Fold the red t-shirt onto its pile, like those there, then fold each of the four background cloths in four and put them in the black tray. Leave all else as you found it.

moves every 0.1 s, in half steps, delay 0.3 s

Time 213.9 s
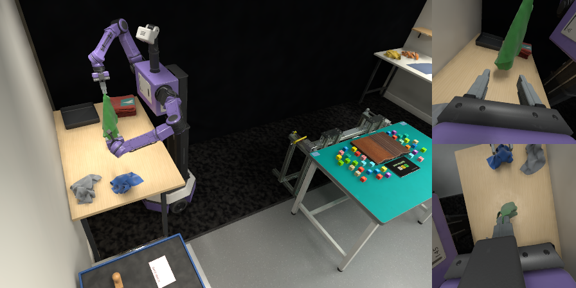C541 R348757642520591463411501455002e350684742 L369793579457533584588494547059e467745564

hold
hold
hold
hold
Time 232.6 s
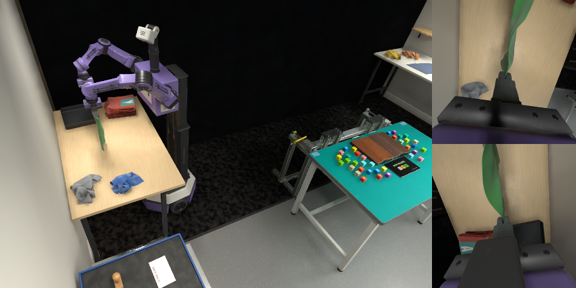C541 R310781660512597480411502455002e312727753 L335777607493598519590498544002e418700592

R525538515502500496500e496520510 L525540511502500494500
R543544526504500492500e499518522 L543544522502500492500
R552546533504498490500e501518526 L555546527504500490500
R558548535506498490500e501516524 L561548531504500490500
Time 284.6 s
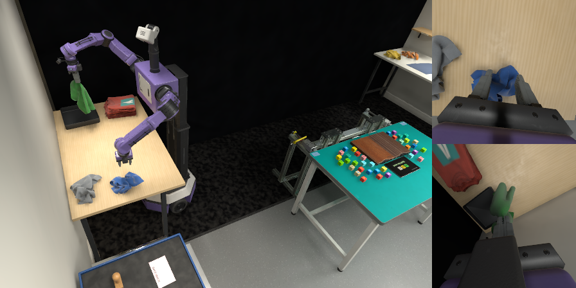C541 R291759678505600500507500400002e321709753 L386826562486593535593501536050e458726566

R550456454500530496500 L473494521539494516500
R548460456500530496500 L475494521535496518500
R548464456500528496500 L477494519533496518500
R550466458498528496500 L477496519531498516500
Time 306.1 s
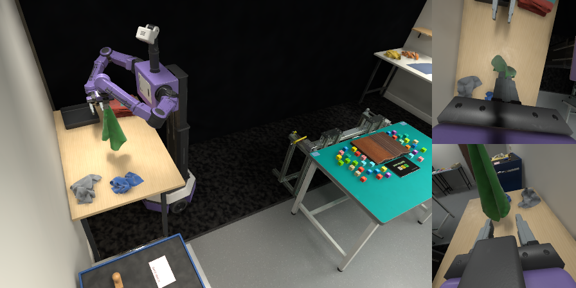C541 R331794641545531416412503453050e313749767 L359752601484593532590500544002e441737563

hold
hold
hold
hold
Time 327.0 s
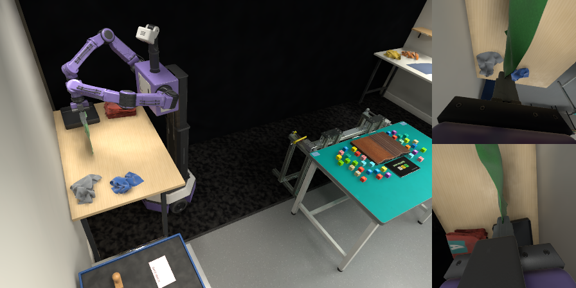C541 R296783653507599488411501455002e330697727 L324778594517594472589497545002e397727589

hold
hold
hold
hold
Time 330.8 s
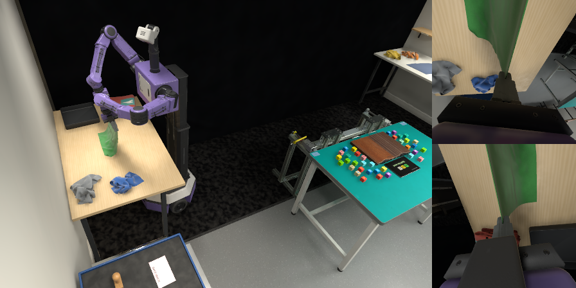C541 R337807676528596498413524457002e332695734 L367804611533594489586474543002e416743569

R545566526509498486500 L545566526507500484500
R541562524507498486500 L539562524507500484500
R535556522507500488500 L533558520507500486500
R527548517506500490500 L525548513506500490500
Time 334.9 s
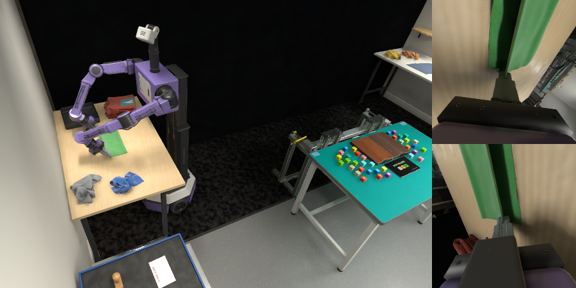C541 R318854667563576517431564466002e311751706 L347852602566574513568434533002e387773602

L498504496
R496506502
hold
hold
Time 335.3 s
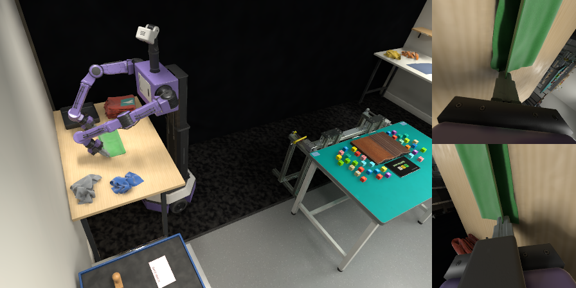C541 R316854667562576517431564466002e311752706 L345852602565575513568435533002e386774604

R496506502500500500514 L500506496498500500514
hold
R498504500
hold
hold
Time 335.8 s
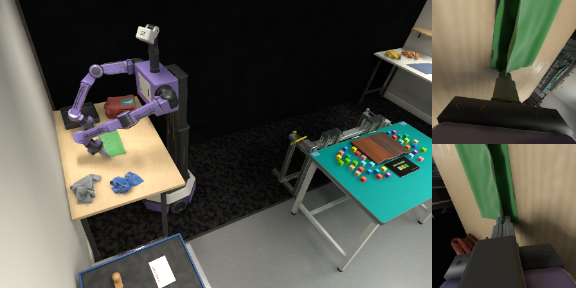C541 R316854667562577517431564466016e311752706 L345852601565575513568435534016e386774604

hold
R490496494496500508500 L488494493498500508500
R479484487493500514500 L479482487493500514500
R475472485489500519500 L475470483489500519500
R477464487489500523500 L479466485487500523500
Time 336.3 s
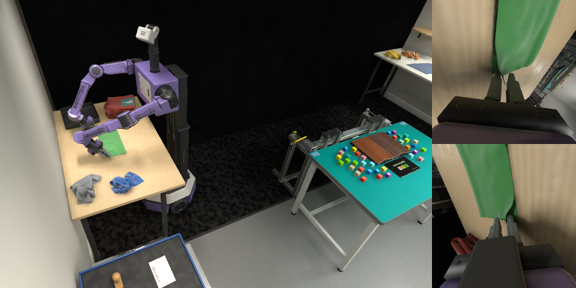C541 R316854667562577517431563466016e311751706 L345852601565575512568435534016e386773603

R480458491487500527500 L485460489487500527500
R486458495485500527500 L488460493487500527500
R492470498487500519500 L494470496489500519500
hold
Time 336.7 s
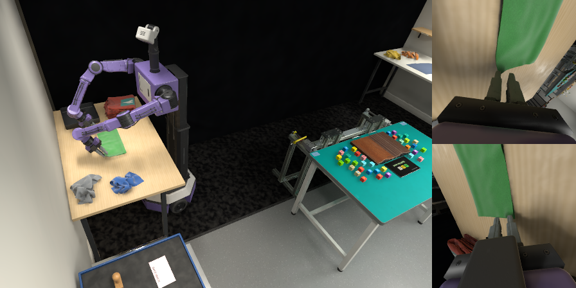C541 R311848665552585512424552462016e311740709 L341845599556583507575446538016e390766593

L498500500498500504500
hold
hold
hold
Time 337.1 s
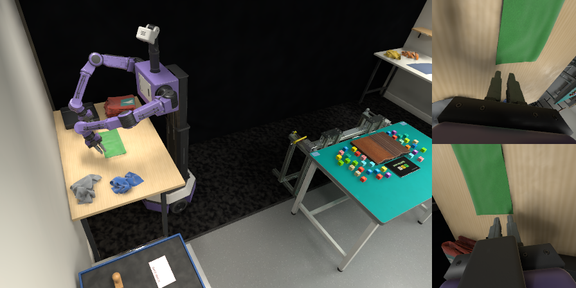C541 R310843665542590506418541459016e311733712 L341839598546589502581457541016e393761587

hold
Re494508510
Re485522529 Le502508500
Re478534545
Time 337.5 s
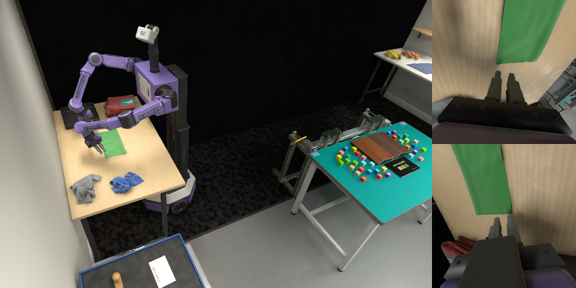C541 R310843664543590506419541459016e311733712 L340840598546589502581458541016e394761587

Re475546551
R500506500e477552551
Re482552549
Re486552547
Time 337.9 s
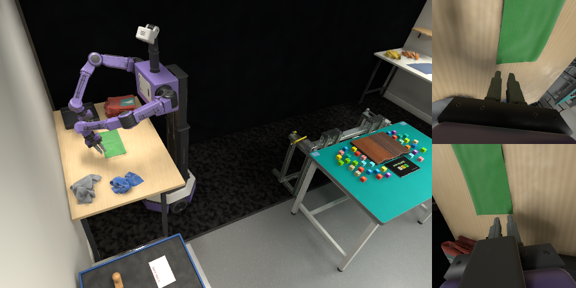C541 R310843664543590506419541459016e308737718 L340840598546589502581458541016e394762587

R500502498500504502540e490544544 L506502496500500502540
R508492492500514510540e494516540 L519484485500498508540
R515480485499524516540 L533466472499498516536
R523472479497532518536 L544454462499496520500
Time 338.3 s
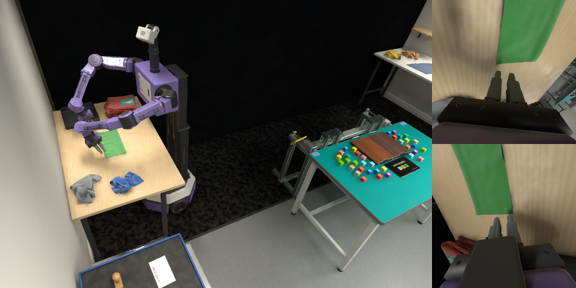C541 R310843664543590506419541459016e306746726 L340840598546589502581458541018e394762587

R525472477497536518500 L550452460499496522500
R525476479499536518500 L550456460499496520500
R523482481499536516500 L548462462499498518500
R523486481499536512500 L546468466499498516500
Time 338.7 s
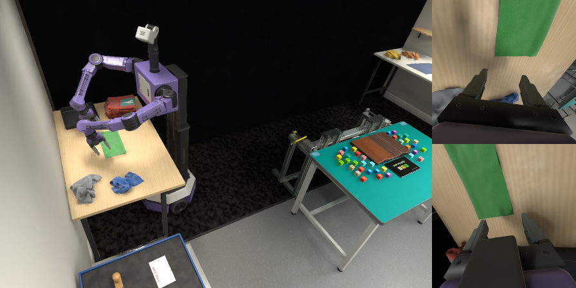C541 R312839661535594500410533472088e306742731 L346833593537593502584466542070e406756575

R525490479500536510500 L544472468499498516500
R527496479502536508500e509468486 L546480470501498516500
R527500479504538508500e509472478 L548486470501500514500
R527502479506538506500e509474472 L551490473501502514500
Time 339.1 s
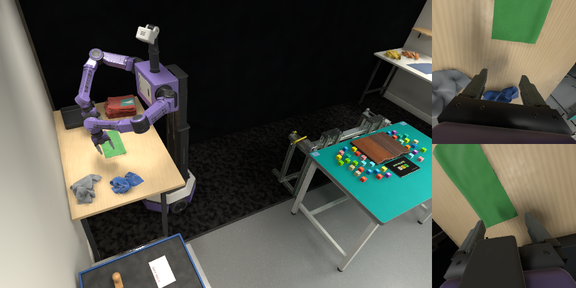C541 R316835657525597493403525493088e307734731 L354825587526597502587476543070e422752566

R527504479506538506500 L551490475499502514500
R527504481506538506500 L551492477499502514500
R527508483508538508500 L551492479499502514500
R527506481510538508500 L551494479499504512500
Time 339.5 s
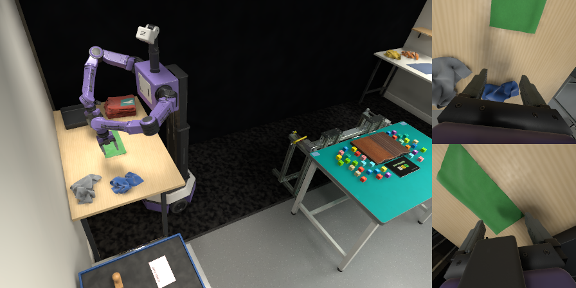C541 R320834653518598490403520516088e309729726 L363821581516599502589484543070e436751562

R529508483510538508500 L553494481501504512500
R531510484510540506500 L551496481502504510500
R531510484508540506500e531476447 L549498478500504510500
R533512484508540506500 L547500476500504506500
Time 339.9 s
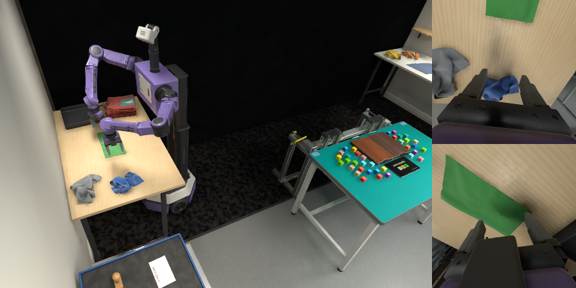C541 R325835649512599492409514539088e313723717 L372819577507600502591493542070e451750561

R531512484508538506500 L545502474500504504500
R531514484508538504500 L544504470500504502500
R531518482506538504500 L542506466500506502500
R533522482504540504500 L540506464500506500500
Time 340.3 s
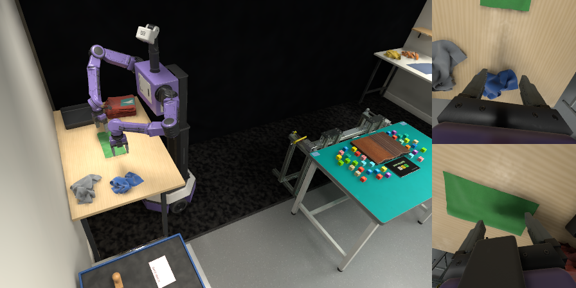C541 R330836646506600495421508561088e319719707 L381817573502600502592498539070e464750563

R533528482504538504500 L538506466500508500500
R533530484504536504500 L532506468
R529528485504530502500e530508459 L525504471500506500500
R523526489502524502500e522508469 L519504477500506498500
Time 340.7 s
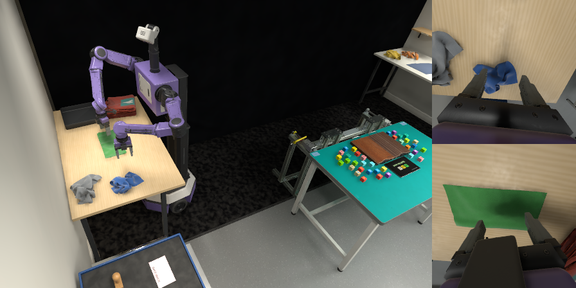C541 R335838642502600498437503578088e326717697 L388817567501600502593499536070e472751565

R516522493502518500500 L515506483
hold
R504510500500504500500 L504506496
hold
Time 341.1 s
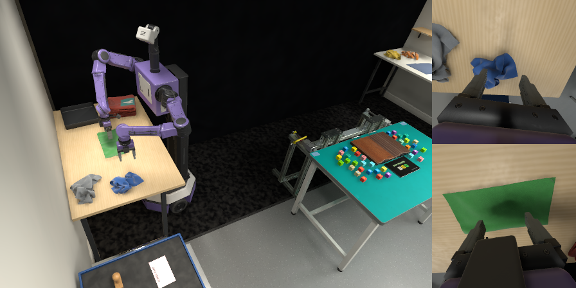C541 R339842639500600500452500588088e331718691 L392817562501600502595498532070e476751567

hold
hold
R500514498
R500524496
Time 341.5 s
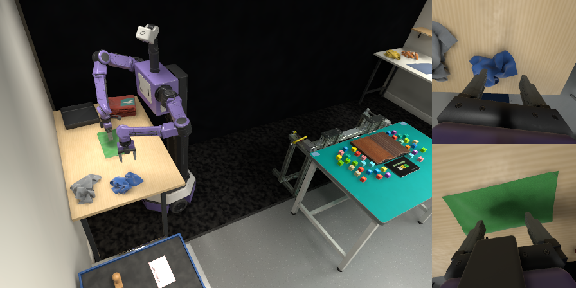C541 R340843639500600500455500589088e331718690 L393817562501600502595498532070e476751567

R500538494
R500548494
R500554494
R500554494
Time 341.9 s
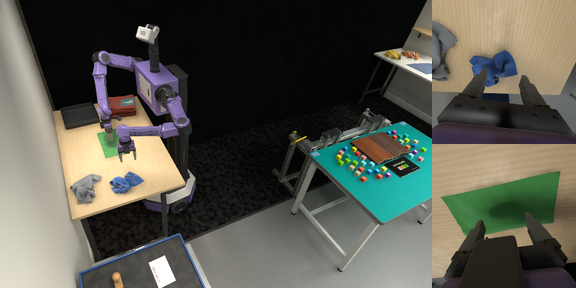C541 R340846639500600500455500589088e331720688 L393817562502600502595498532070e476751567

R502554496
R502552498
R502546500
R502536500
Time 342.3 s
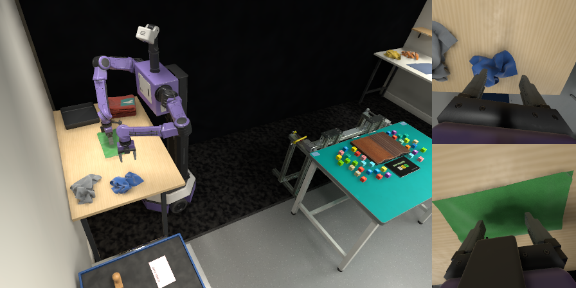C541 R340854638500600500455500589088e332726684 L393817562502600502595498532070e476751567

R502526500e498516496
hold
hold
R500512500
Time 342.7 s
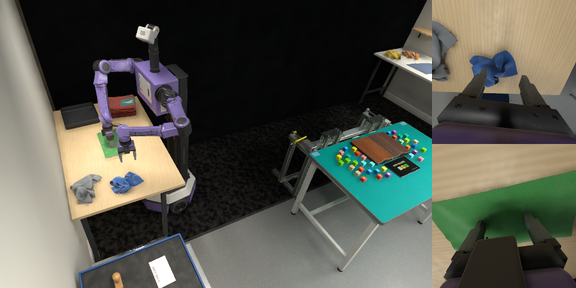C541 R341860638500600500455500589088e333731682 L393817562501600502595498532070e476751567

hold
R500512500500500500497
hold
hold
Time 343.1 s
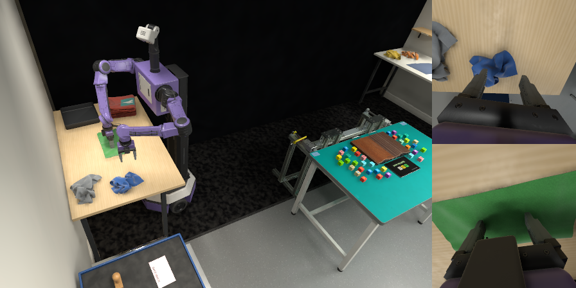C541 R341860638500600500455500589088e332731682 L393817562501600502595498532070e476751567

R500512502500500500497
hold
R500512502500500500497
hold
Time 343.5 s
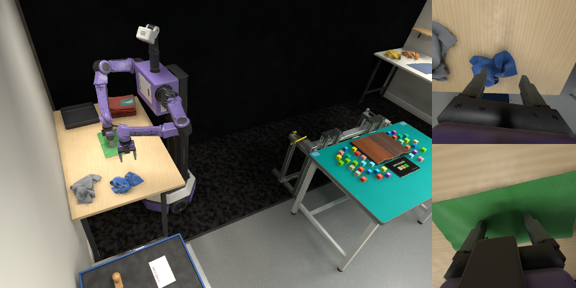C541 R341860637500600499455500589083e332731682 L393817562501600502595498532070e476751567

R500512500500500498497
hold
R500512500500500500497
R500512500500500500500
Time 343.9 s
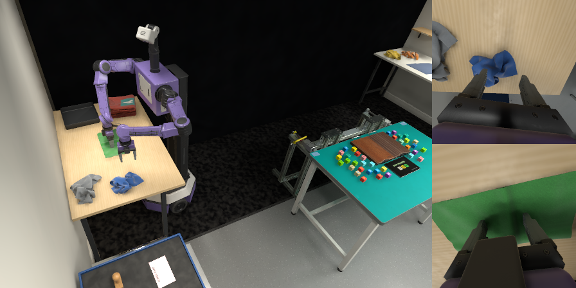C541 R341860637500600499455500589078e332731682 L393817562501600502595498532070e476751567

R500512500500500500497
hold
R500512502500500500497
hold
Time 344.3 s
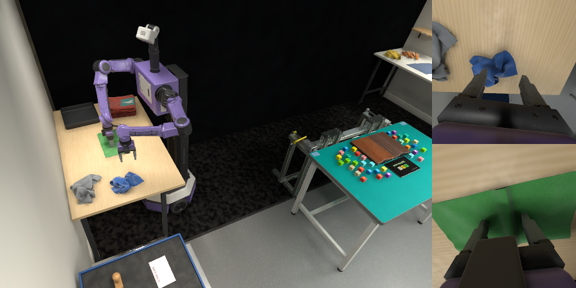C541 R341860637500600500455500589073e332731682 L393817562501600502595498532070e476751567

R500512502500500500497
hold
R500512500500500498497
hold
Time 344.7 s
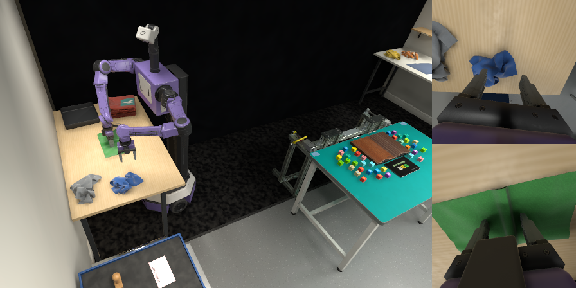C541 R341860637500600499455500589067e332731682 L393817562501600502595498532070e476751567

R500512500500500500497
hold
R500512500500500500497
hold
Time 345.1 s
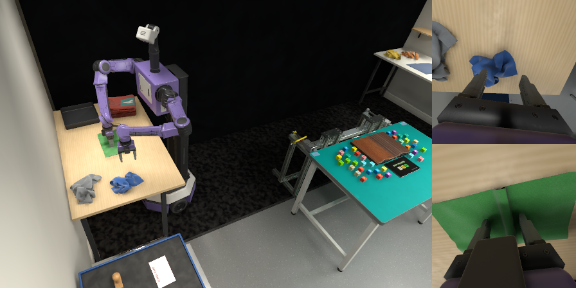C541 R341860637500600499455500589062e332731682 L393817562501600502595498532070e476751567

R500512502500500498497
hold
R500512502500500500497
hold
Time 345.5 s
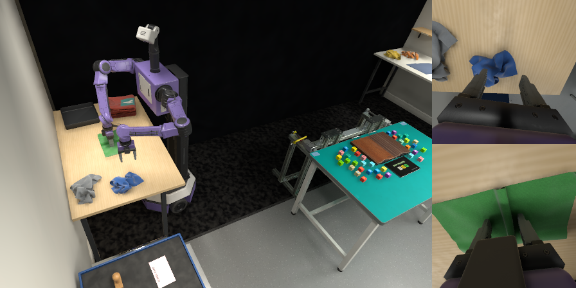C541 R341860637500600499455501589057e332731682 L393817562501600502595498532070e476751567

R500512500500500500497
hold
R500512500500500500497
hold
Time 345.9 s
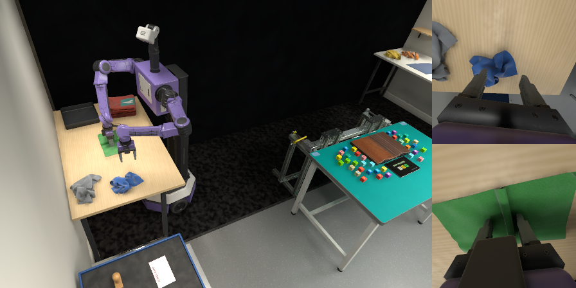C541 R341860637500600499455500589052e332731682 L393817562501600502595498532070e476751567

R500512502500500500497
hold
R500512502500500498497
hold
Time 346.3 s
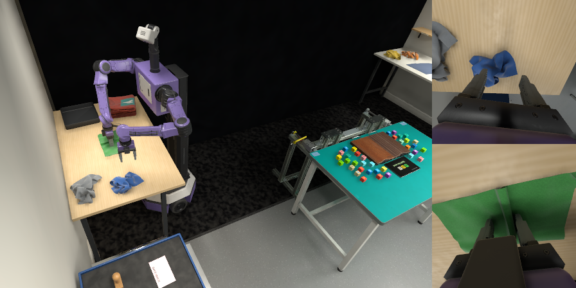C541 R341860637500600499455500589047e333731682 L393817562501600502595498532070e476751567

R500512500500500500497
hold
R500512500500500500497
hold
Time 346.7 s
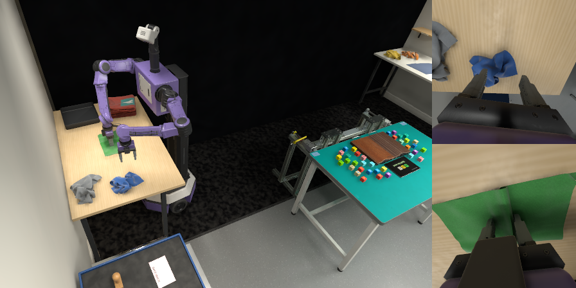C541 R341860638500600499455501589041e332731682 L393817562501600502595498532070e476751567

R500512502500500498497
hold
R500512502500500500497
hold
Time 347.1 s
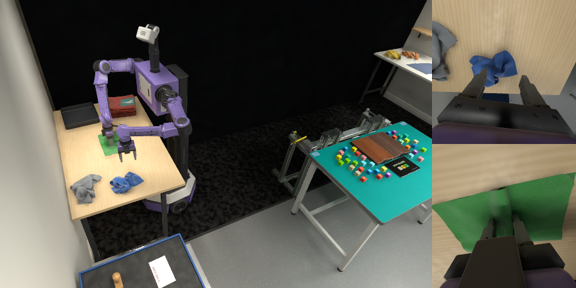C541 R341860637500600499455501589036e332731682 L393817562501600502595498532070e476751567

R500512500502500500497
hold
R500512500500500500497
hold
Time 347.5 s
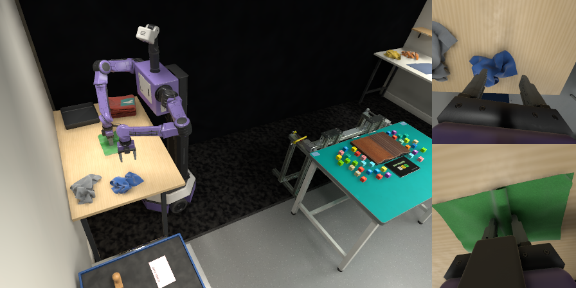C541 R341860638500600500455500589031e332731682 L393817562501600502595498532070e476751567

R500512502500498500497
hold
R500512502500500498497
hold
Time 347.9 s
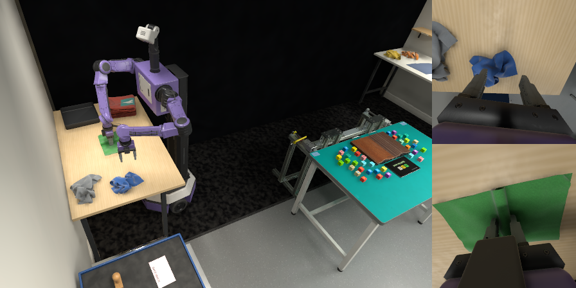C541 R341860637500600499455500589026e333731682 L393817562501600502595498532070e476751567

R500512500500500500497
hold
R500512500500500500497
hold
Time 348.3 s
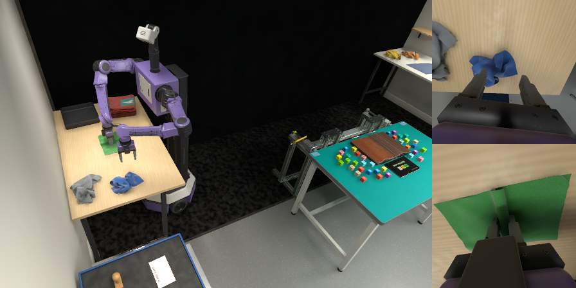C541 R341860638500600499455501589021e332731682 L393817562501600502595498532070e476751567

R500512502500500500497
hold
R500512502502500500497
hold
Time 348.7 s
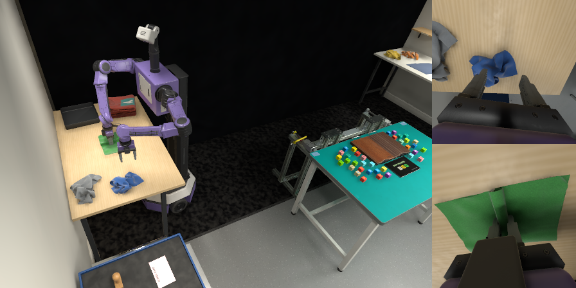C541 R341860637500600499455501589017e332731682 L393817562501600502595498532070e476751567

hold
hold
R500512502500500500492
R500512502500500500492
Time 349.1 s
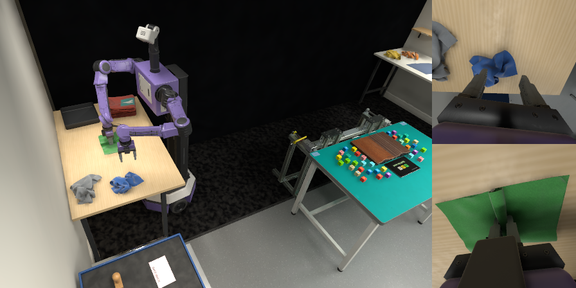C541 R341860637500600500455500589015e332731682 L393817562501600502595498532070e476751567

R500512502500500500495
R500512502500500498495
R500512502500500498495
hold
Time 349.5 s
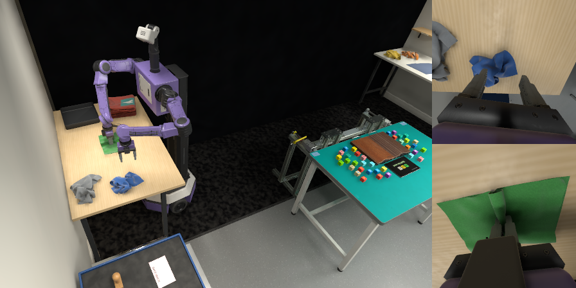C541 R341860637500600500455500589009e333731682 L393817562501600502595498532070e476751567

hold
hold
R500504502
R500492502
R500478502
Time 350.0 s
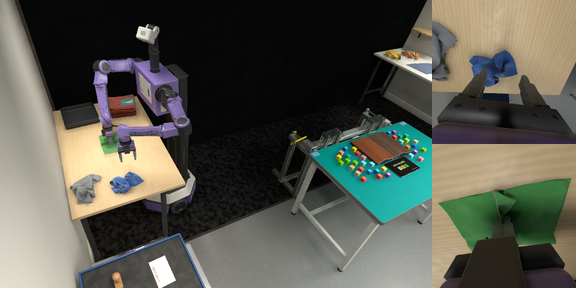C541 R341860637500600499455501589004e332731682 L393817562501600502595498532070e476751567

R500462500
R500454502
R498448500e495460526
R496450502e493464528
